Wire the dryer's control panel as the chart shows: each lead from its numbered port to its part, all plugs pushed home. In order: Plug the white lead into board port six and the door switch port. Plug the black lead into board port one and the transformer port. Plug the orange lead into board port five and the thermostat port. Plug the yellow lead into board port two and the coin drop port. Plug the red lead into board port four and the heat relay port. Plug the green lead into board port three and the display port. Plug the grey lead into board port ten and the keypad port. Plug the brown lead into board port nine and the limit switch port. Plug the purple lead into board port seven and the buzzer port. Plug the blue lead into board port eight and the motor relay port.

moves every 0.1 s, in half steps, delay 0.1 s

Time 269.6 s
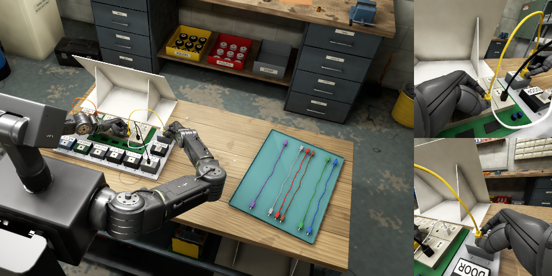C548 R470784511433571522530498595000t514531603i514547605m505538552r492537547l481535543e513731410 L429788511570568479470502405000t513469604i514451605m505462553r492464547l482465543e332736458

hold
R499512496
hold
R499514496t498519492i503480490
R499512496
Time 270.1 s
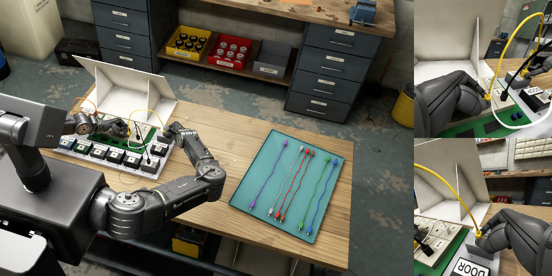C548 R470784511433571522530498595000t513531603i515547605m505538552r492537547l481535543e513732410 L429788511570568479470502405000t513469604i514451605m505462553r492464547l482465543e332736458

R498514494
R498514494
R498516494
hold
hold
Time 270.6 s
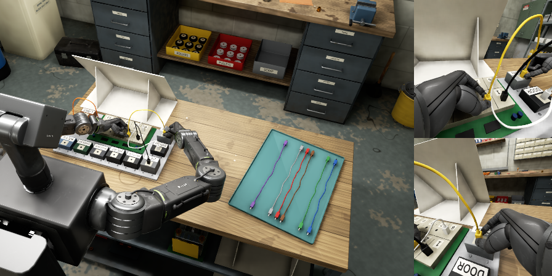C548 R470785511433570523530498595000t513531603i514547605m505538552r492537547l481535543e513732410 L429788511570568479470502405000t513469604i514451605m505462553r492464547l482465543e333736458

hold
hold
hold
R498508494
R498504494
